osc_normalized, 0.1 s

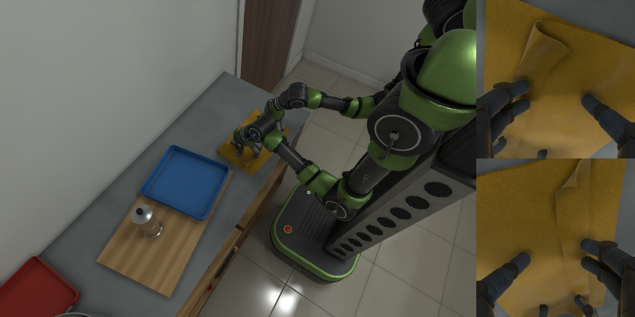R 440 -3 21, -1 29 -96, -98 17 7, 57, tips 0 -38 146, 12 36 146, -12 36 147. L 463 130 20, -4 -19 -98, 98 19 -8, 58, tips 0 38 146, 12 -37 147, -12 -36 147. Base. Camera 184 694 978, 26 -45 -85, -84 -55 4

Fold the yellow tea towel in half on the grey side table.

[-0.009, 0.003, -0.001, 0.000, 0.000, 0.000, 0.41, 0.000, 0.050, -0.012, 0.000, -0.037, -0.006, 0.000, -0.038, -0.006, -0.005, 0.000, -0.002, 0.000, 0.000, -0.005, -0.01, 0.000, 0.012, -0.001, 0.000, -0.008, 0.000, 0.000, -0.007, 0.000, 0.000, 0.000, 0.000]
